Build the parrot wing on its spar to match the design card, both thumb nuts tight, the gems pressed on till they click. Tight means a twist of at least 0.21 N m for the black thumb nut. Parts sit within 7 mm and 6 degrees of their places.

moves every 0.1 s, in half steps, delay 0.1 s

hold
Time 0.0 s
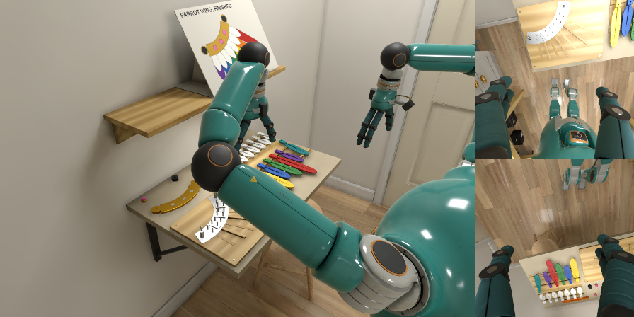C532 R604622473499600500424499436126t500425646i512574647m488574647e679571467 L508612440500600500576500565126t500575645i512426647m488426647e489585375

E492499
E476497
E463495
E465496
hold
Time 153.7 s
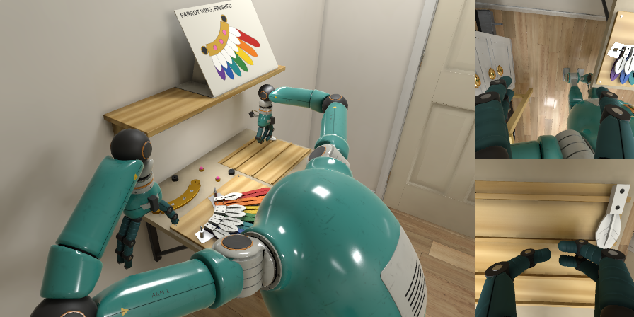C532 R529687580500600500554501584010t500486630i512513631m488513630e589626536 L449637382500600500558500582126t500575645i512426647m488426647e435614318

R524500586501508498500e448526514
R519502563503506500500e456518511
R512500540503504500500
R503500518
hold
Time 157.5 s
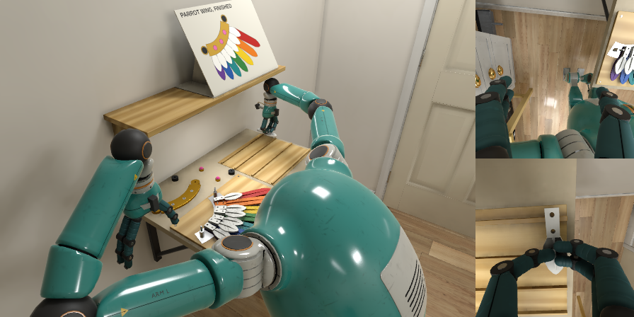C532 R536687602500600500561500580000t500492629i512507631m488507630e577632539 L449637382500600500558500582126t500575645i512426647m488426647e435615318

R481496447500490500500
R473494422500486500500
R466492404500482500500
R464490397497480500500
R462490393497480500500
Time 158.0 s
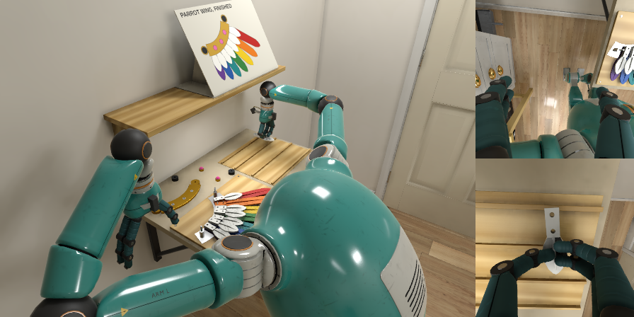C532 R531686589500600501553499585000t500492629i512507631m488507630e587627537 L449637382500600500558500582126t500575645i512426647m488426647e435615318

R462492393497480500500
R464492392497480500500
R462492393497480500500
R462490393499480502500
R462492393500480500500
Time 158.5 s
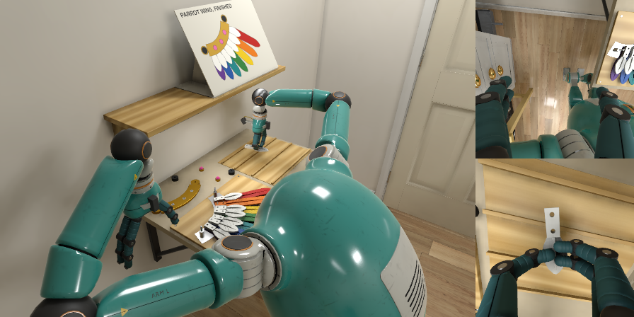C532 R521684557500600501535499594000t500492629i512507631m488507630e592622534 L449637382500600500558500582126t500575645i512426647m488426647e435615318

R462492393498480499500
R462492393497480500500e467512512
R464490394497482500500e459512513
R465490393498480499500e446518516
R465492393498480499500e434520516
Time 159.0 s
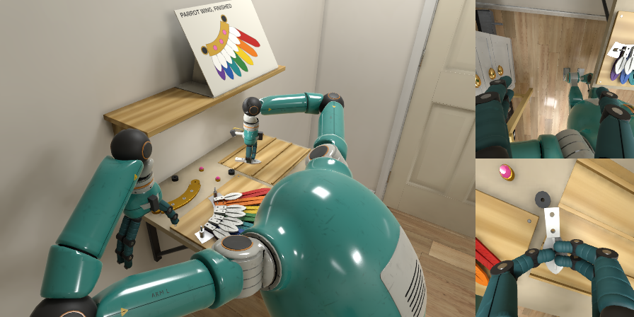C532 R510681529500600501517499599000t500492629i512507631m488507630e585625537 L449637382500600500558500582126t500575645i512426647m488426647e435615318

R462492393497480500500
R462492393498480499500
R465494393498480499500
R465498396498480499500
R466504399498482499500e395516491
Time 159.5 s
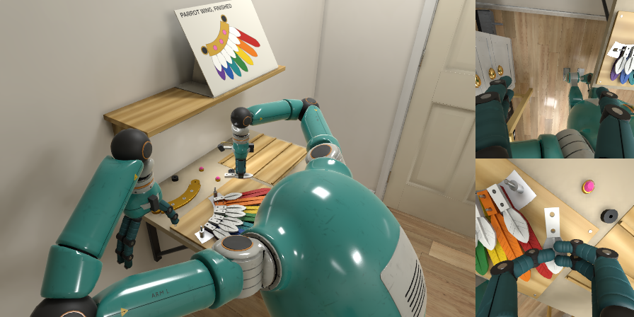C532 R500679500500600501498499600000t500492629i512507631m488507630e562631540 L449637382500600500558500582126t500575645i512426647m488426647e435615318

R469516411500484500500
R475524426500486500500
R484526449499490502500
R490520471499494502500
R497512488
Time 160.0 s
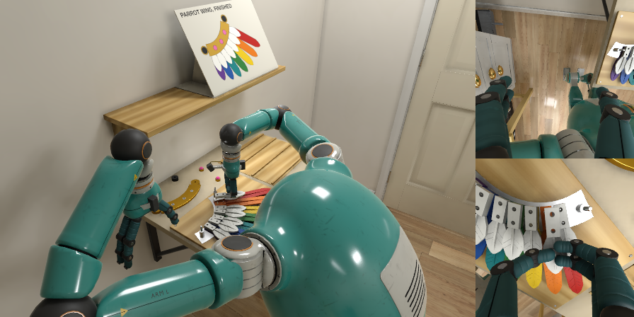C532 R493683479500600501484499599000t500492629i512507631m488507630e539636536 L449637382500600500558500582126t500575645i512426647m488426647e435615318

hold
hold
hold
hold
R502502501
R502506501
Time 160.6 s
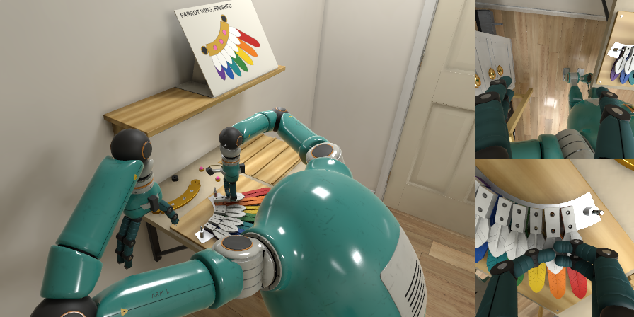C532 R492685477500600500483500599000t500492629i512507631m488507630e537638536 L449637382500600500558500582126t500575645i512426647m488426647e435615318

R502510501
R502512501
R500514500
R500512500
R500510500
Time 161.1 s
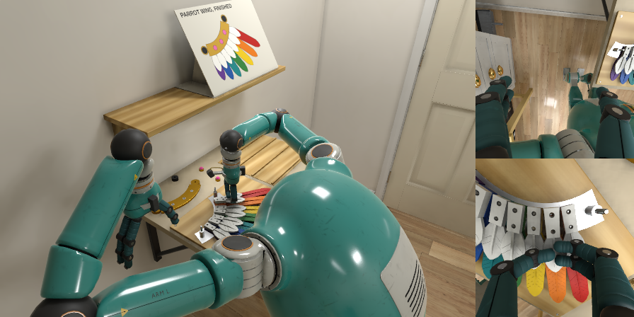C532 R493687477500600500483500599000t500492629i512507630m488507631e538639536 L449637382500600500558500582126t500575645i512426647m488426647e435615318

hold
hold
R500502500
hold
Rt500505497i500496498m500496498
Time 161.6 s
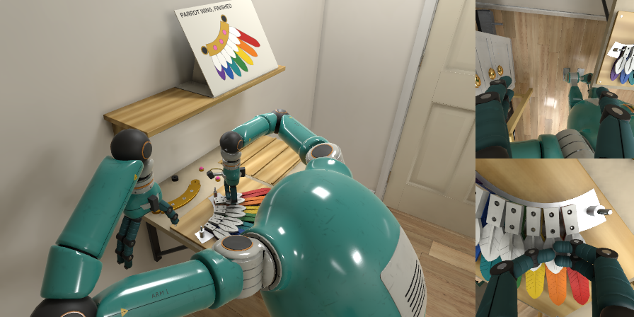C532 R493688477500600500483500599000t500491629i512506630m488507630e538640536 L449637382500600500558500582126t500575645i512426647m488426647e435615318

R500500500t500502499i500499499m500499499
Rt500499500i500501500m500501500
R500498500t500498500i500502500m500502500
Rt500496500i500504500m500504500
R499496502t500491500i500509500m500509500
R497490500t500484501i500517500m500516500
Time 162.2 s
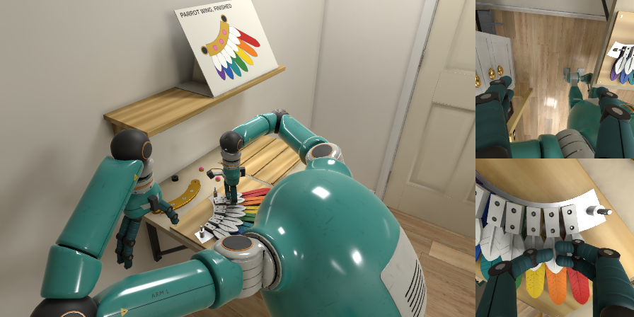C532 R493688477500600500483500599002t500489629i512508630m488508630e538640536 L449637382500600500558500582126t500575645i512426647m488426647e435615318

R488478503500494500500t500480500i500521500m500518500
R472468506500486500500t500485500i500517500m500517500
R447466512500476500500t500491500
R425472517500464500500
R410490523502458501500
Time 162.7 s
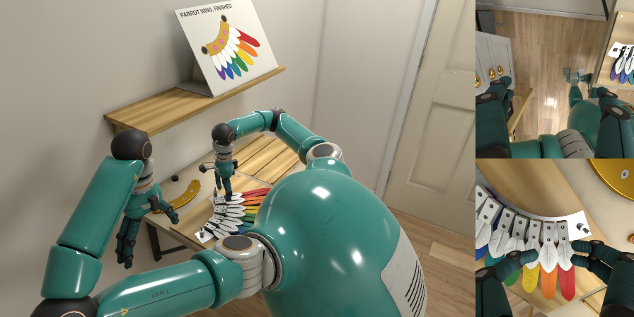C532 R487682479500600500473500596045t500468630i512530630m488530630e534637534 L449637382500600500558500582126t500575645i512426647m488426647e435615318

R400508525502454501500e450506476
R399524524502452501500e450510473
R402534524500454503500
R410538523502458504500
R420538520502462504500
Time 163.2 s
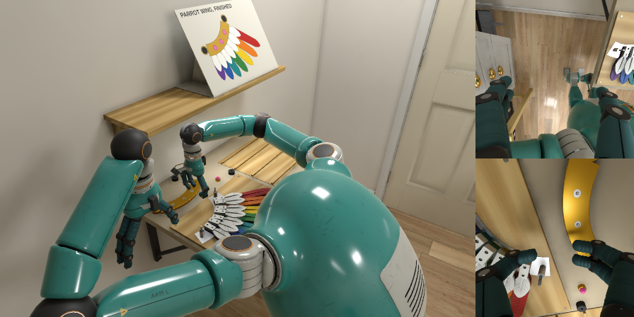C532 R459686486501600500434501575048t500467630i512532630m488532630e521640527 L449637382500600500558500582126t500575645i512426647m488426647e435615318

R440528514502472501500
R464518510502482501500
R483508505
R494504501500498503500
hold
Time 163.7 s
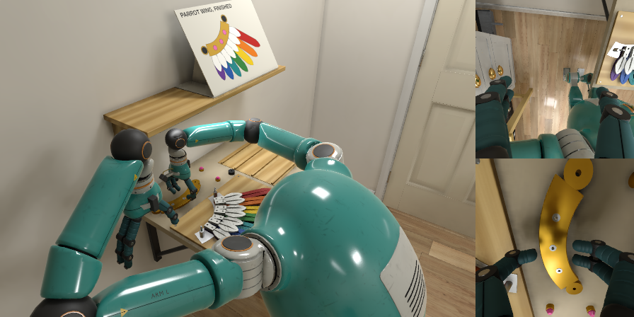C532 R447691488500600500421500561048t500467630i512532630m488532630e513642522 L449637382500600500558500582126t500575645i512426647m488426647e435615318

R500500500
R502500501
R503506500
R506514499
R506522499500498500500
R504526501
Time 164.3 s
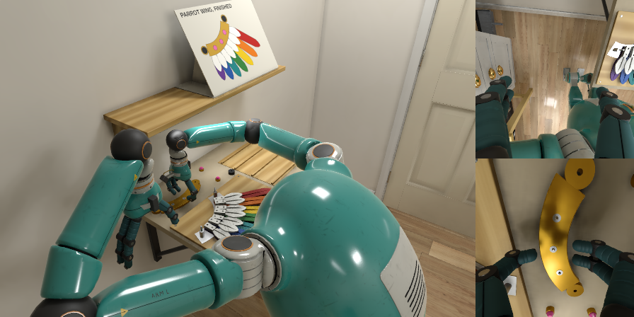C532 R448692488500600500421500561048t500467630i512532630m488532630e514643522 L449637382500600500558500582126t500575645i512426647m488426647e435615318

R502522501
R500514500
R500508500
hold
hold
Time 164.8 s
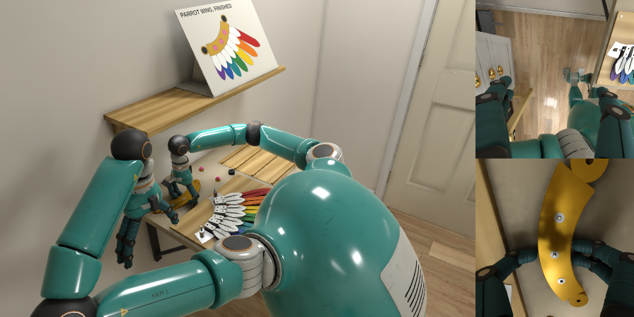C532 R449697488500600500420500560048t500467629i512532630m488532630e515645523 L449637382500600500558500582126t500575645i512426647m488426647e435615318

R500500500t500505500i500495500m500495500
R500498500
Rt500504500i500495500
Ri500499500m500499500
Rt500504498i500498499m500498499
Rt500507497i500496498m500497498
hold
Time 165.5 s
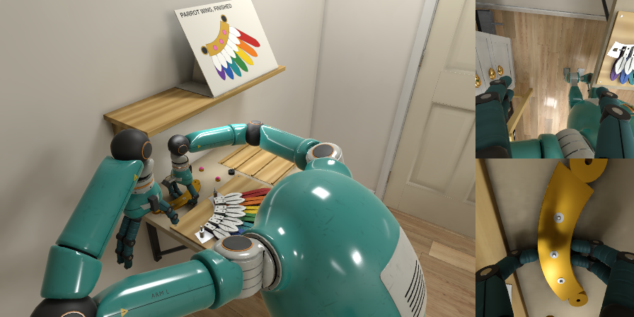C532 R449697488500600500420500560044t500469630i512530631m488530631e515645523 L449637382500600500558500582126t500575645i512426647m488426647e435615318

Rm500495498
R500496500t500506499m500495499
R500490500i500495499
R500480500
R500474500
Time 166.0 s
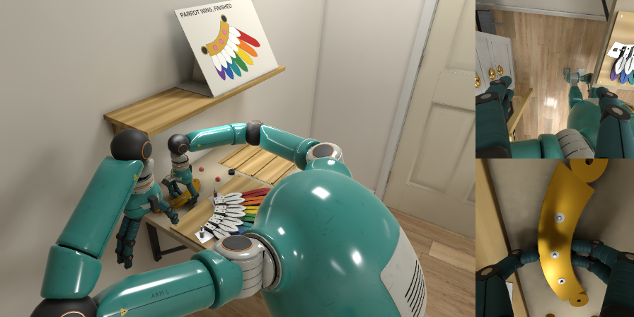C532 R449696488500600500420500560043t500470629i512530631m488530630e515645523 L449637382500600500558500582126t500575645i512426647m488426647e435615318

R500474500
R500480500
R500490500
R500496500
hold
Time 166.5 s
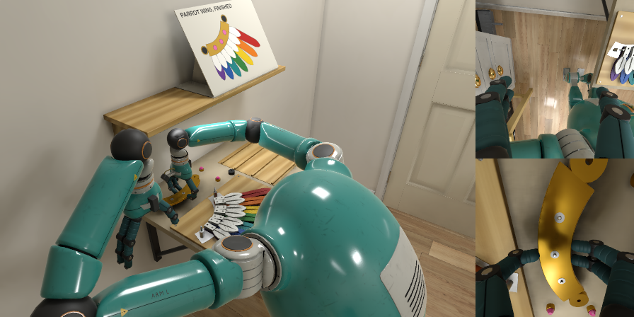C532 R449691488500600500420500560043t500470630i512530631m488530630e514642523 L449637382500600500558500582126t500575645i512426647m488426647e435615318

hold
R505498491500496500500
R509494482500492500500
R517488465500484500500
R524484450500478500500
R529480438500474500500
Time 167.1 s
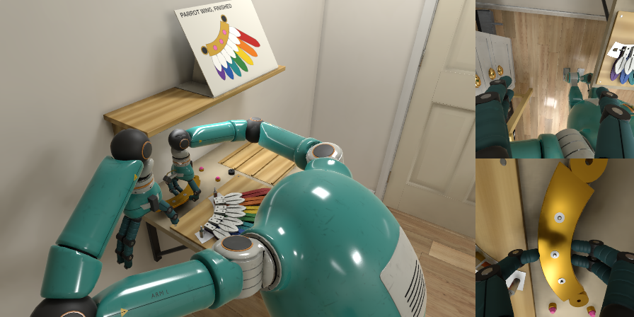C532 R451689483500600500415500553043t500470630i512530631m488530630e514642522 L449637382500600500558500582126t500575645i512426647m488426647e435615318

R532478431500470500500
R535478431501468498500
R535478431501470498500
R531478435500472500500e482478483
R528482446500476500500e489464488
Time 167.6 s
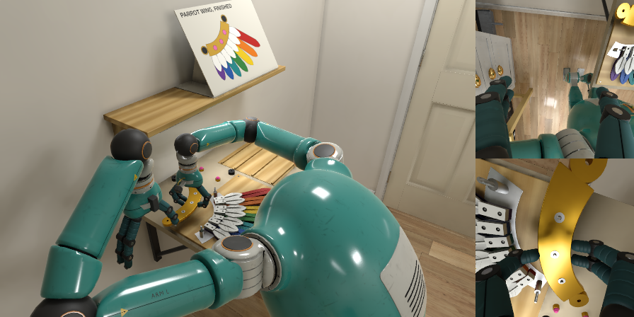C532 R460684465500600501404500528043t500470630i512530631m488530630e510640519 L449637382500600500558500582126t500575645i512426647m488426647e435615318

R521488461498482499500e492470491
R513492474498490499500
hold
R501498496500498500500
hold
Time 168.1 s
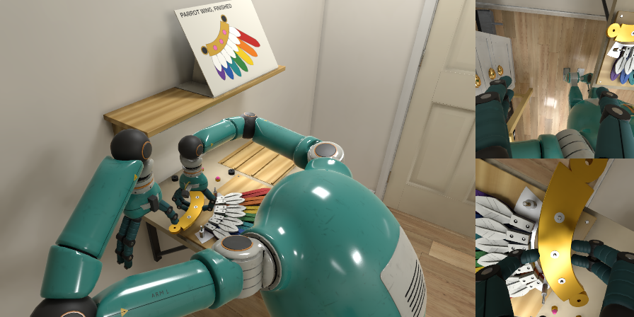C532 R464681457500600500401500517043t500470630i512530631m488530630e508634516 L449637382500600500558500582126t500575645i512426647m488426647e435615318

hold
R512500504
R527500508
R543498514
R556496516
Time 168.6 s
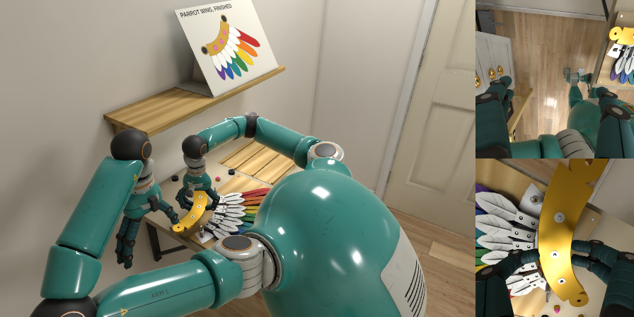C532 R466681458500600500401500517043t500470630i512530631m488530630e509634518 L449637382500600500558500582126t500575645i512426647m488426647e435615318

R560498517
R557498515
R544498512
R529500508
R516504505
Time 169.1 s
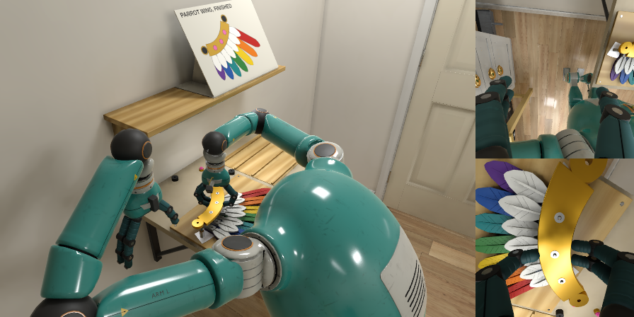C532 R480681462499600500401499517043t500470630i512530631m488530630e518634525 L449637382500600500558500582126t500575645i512426647m488426647e435615318

R507506501
R502508501
R500510500
R500512500
R500510500
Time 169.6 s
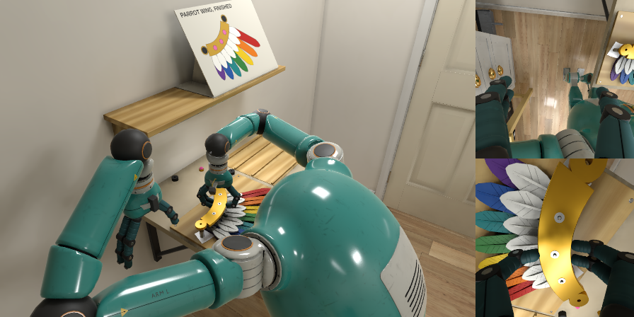C532 R483683463500600500401500517043t500470630i512530631m488530630e520635527 L449637382500600500558500582126t500575645i512426647m488426647e435615318

R500508500
R500506500
hold
hold
hold
R500502500
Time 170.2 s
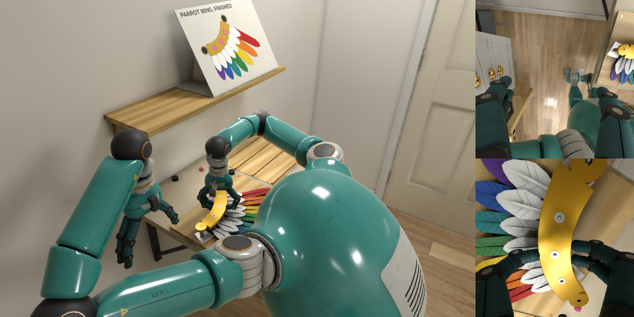C532 R483685463500600500401500517043t500470630i512530631m488530630e520637527 L449637382500600500558500582126t500575645i512426647m488426647e435615318

R500506500
R500510500
R500512500
R500510500
R500508500
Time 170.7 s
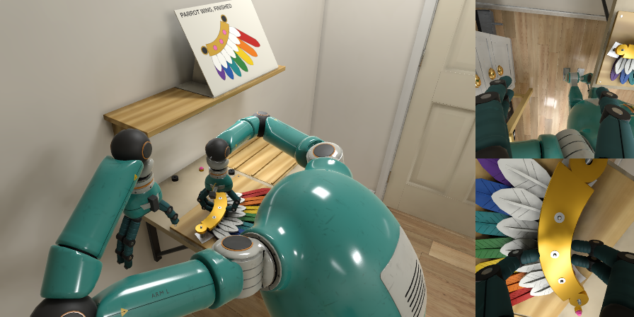C532 R483687463500600500401500517043t500470630i512530631m488530630e520638527 L449637382500600500558500582126t500575645i512426647m488426647e435615318

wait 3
Rt500503499i500497499m500498499
Rt500501500i500499500m500499500
Rt500498500i500502500m500502500
Rt500498500i500502501m500502502
Rm500502501
hold
Ri500500499m500499499
Ri500500499m500499499
hold
R500496500
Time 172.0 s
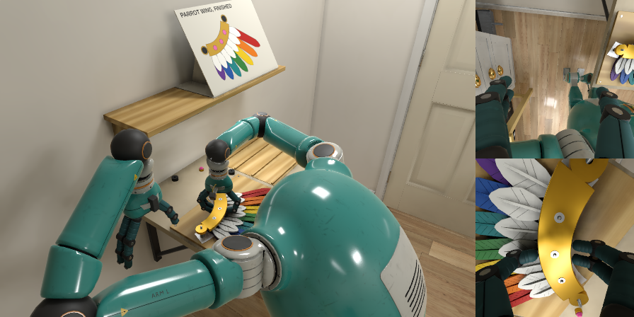C532 R483688463500600500401500517047t500468630i512532631m488532631e520639527 L449637382500600500558500582126t500575645i512426647m488426647e435615318

R500488503500502500500
R501480508500504500500
R500476523500512500500t500499500
R501474544500526500500
R501476570498538499500
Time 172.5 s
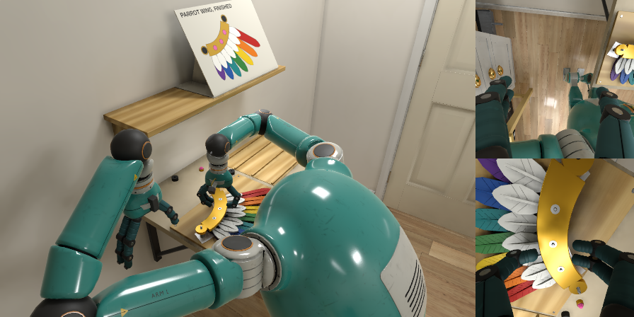C532 R483684465499600500402499521047t500468630i512532631m488532631e522636528 L449637382500600500558500582126t500575645i512426647m488426647e435615318

R502482591498550499500e572478535
R502492604500558500500
R501500608500560500500
R501512608500560500500
R501518608500558500500
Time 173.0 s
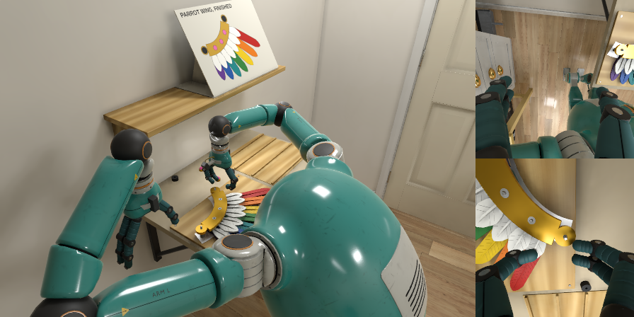C532 R483680489500600500422500563048t500467630i512532631m488532631e540633536 L449637382500600500558500582126t500575645i512426647m488426647e436614317

R502524607500558500500
R501526605500558500500
R501526601500556500500
R500524592502552501500
R501520575502542501500
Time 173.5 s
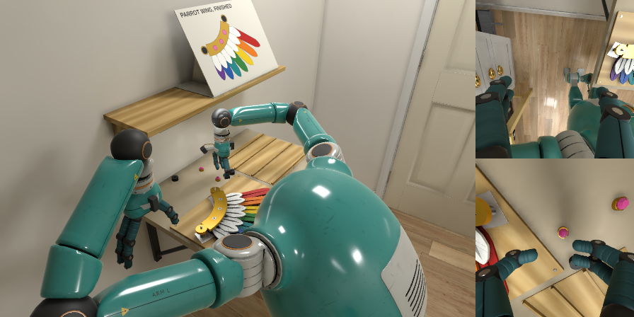C532 R484687520500600499470501596048t500467630i512532631m488532631e555634540 L449637382500600500558500582126t500575645i512426647m488426647e436614317

R501514550500528500500
R499508527500514500500
R500504510
hold
hold
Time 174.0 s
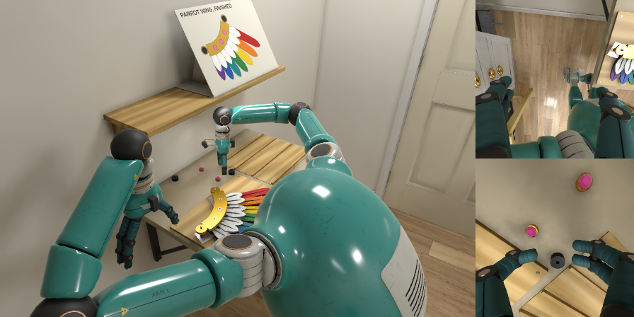C532 R484690529500600500488500599048t500467630i512532631m488532631e558635540 L449637382500600500558500582126t500575645i512426647m488426647e436614318

hold
R509498502502502501500t500504500i500495500m500495500
R517498504503502502500
R526500506503504502500i500495500m500495500
R531500506503504505500t500505500i500495500m500495500
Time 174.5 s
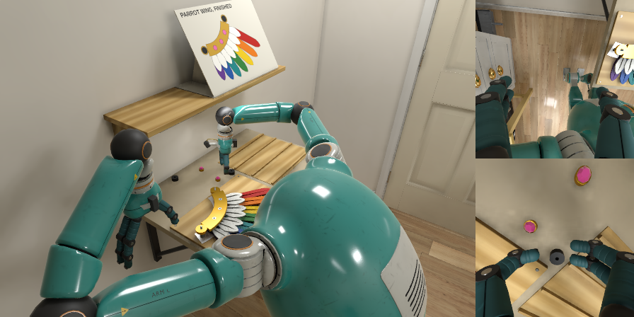C532 R487690530499600501489499599041t500470630i512528631m488528631e560634540 L449637382500600500558500582126t500575645i512426647m488426647e435614318

R529500505t500502499i500499499m500499499
R525500504502502504500t500502500i500497500m500498500
Rt500500499i500499500
Rt500502499i500497499m500497499
Rt500500499i500499500m500499500
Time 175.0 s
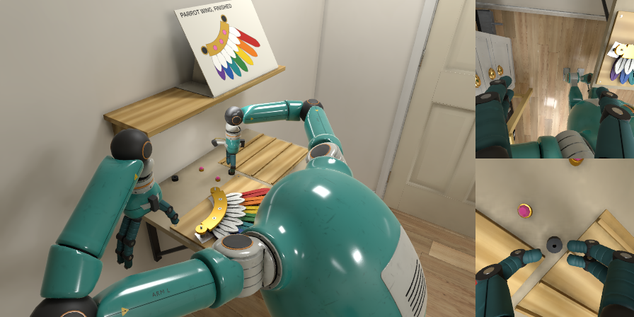C532 R492690531495600503492496600034t500473630i512525630m488525630e569632540 L449637382500600500558500582126t500575645i512426647m488426647e436614318

R500500500t500502499i500498499m500498499
Rt500500501i500500501m500500501
R500504500t500502500i500498500m500498500
R499512502t500500501i500501501m500501501
R499520502m500501500
R499524502i500501500
R499524502
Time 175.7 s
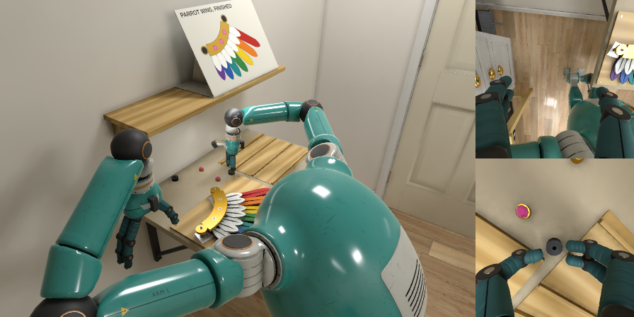C532 R492692531496600503491496600031t500475629i512523631m488523631e569633540 L449637382500600500558500582126t500575645i512426647m488426647e436614318

R499520502
R500516500
R500516500m500501502e497498500
hold
R501512498m500501504
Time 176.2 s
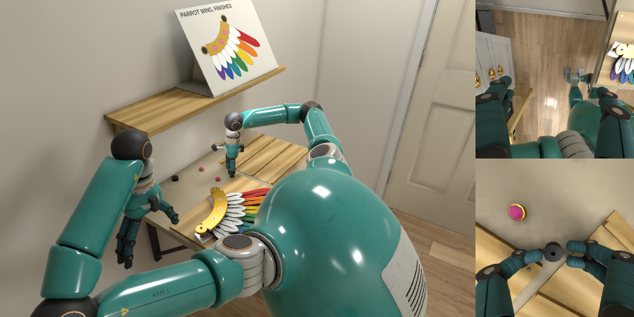C532 R492696532495600504491495600031t500475630i512524630m488523627e568634540 L449637382500600500558500582126t500575645i512426647m488426647e435614318

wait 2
Rt500501500m500502505
R501508498t500506500i500495500m500499504
R501502498m500498503
R501502498i500495500
R501502498t500503500i500495500m500497502
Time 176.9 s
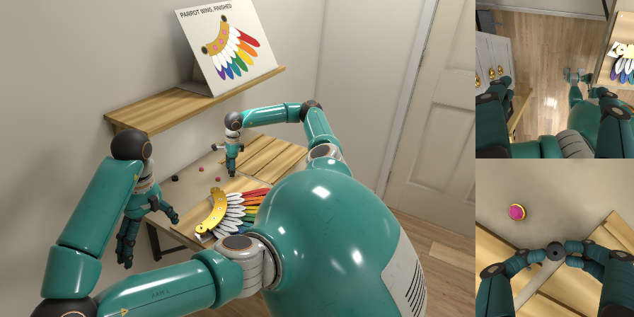C532 R492695532496600504491496600024t500480629i512520630m488521629e568633540 L449637382500600500558500582126t500575645i512426647m488426647e435614318

Ri500495500m500497501
R501504498t500502500i500495500m500496501
Rt500500499i500498500m500496501
Ri500499499m500499500
Rt500503498i500497498m500498498
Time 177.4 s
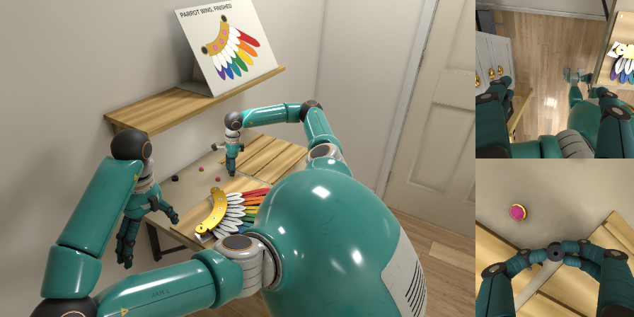C532 R492695532495600504491496600019t500481630i512516631m488519631e568633540 L449637382500600500558500582126t500575645i512426647m488426647e435614318

Rt500506497i500496497m500496497
Ri500496498m500496498
Rt500506498i500495498m500495498
R500500500
R501496498
R503490500
R503480500t500503499i500496499m500496499
R502476497i500496498
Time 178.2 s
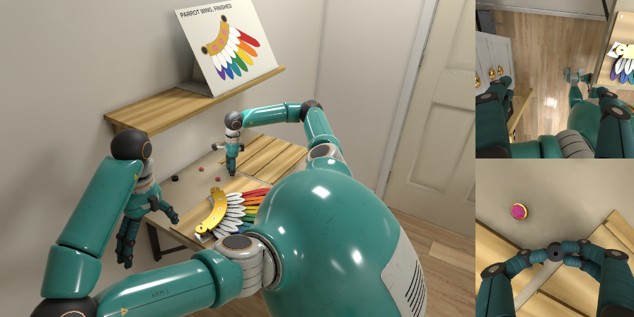C532 R492694531496600503491496600019t500482629i512516631m488519630e569633540 L449637382500600500558500582126t500575645i512426647m488426647e435614318

R502478497
R501484498
hold
hold
hold
